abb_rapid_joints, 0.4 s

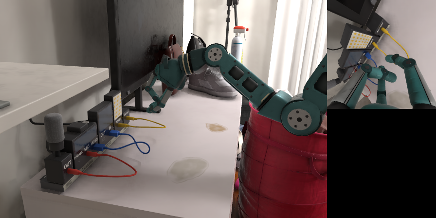R joints 51 15 108 29 -53 155, 477 -371 119, 51 -27 -82, -72 38 -58, 27, tips 0 25 116, 17 10 153, -17 10 153. Torso joints 617. Base. Camera 688 456 405, -28 -90 -33, -96 30 0
MoveAbsJ [51.1,15.5,108.1,28.6,-53.3,155.4], vmax, fine, tool0;
g_MoveTo 27.0;
Set_thumb [0.0,25.5,116.0];
Set_index [17.3,10.0,152.7];
Set_middle [-17.3,10.0,152.6];
Set_torso [616.6];
Set_base [0.0,0.0,0.0];

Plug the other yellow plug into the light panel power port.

MoveAbsJ [58.7,10.9,117.6,38.3,-62.3,150.1], vmax, fine, tool0;
g_MoveTo 61.4;
Set_thumb [0.0,-40.6,152.4];
Set_index [36.6,20.9,152.6];
Set_middle [-36.5,20.8,152.6];
